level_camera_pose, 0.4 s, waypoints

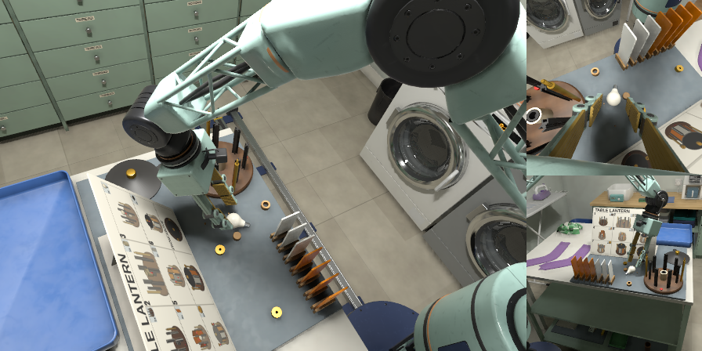R 22 786 423, 44 90 -5, -11 0 -99, 60. Camera 1686, 12 82 56, 99 -15 0
R505696356544590495489500401060

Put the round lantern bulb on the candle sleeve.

R509705356544590495488500401060
